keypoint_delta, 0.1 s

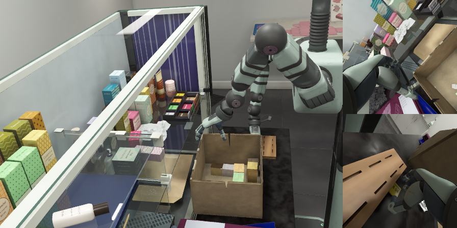R 348 1082 1578, 0 100 0, -18 0 -98, 29, tips 13 10 91, 13 69 92, 5 36 63, -8 34 56. L 76 725 1147, -1 100 0, 97 1 -24, 81, tips 13 10 103, 18 -89 104, 3 -89 105, -11 -90 102. Base. Camera 1093, -5 46 88, 99 11 0

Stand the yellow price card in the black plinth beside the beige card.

R500506500502499505500499497t500500501i500500500m500500499r500500500 L500500500 B500500500
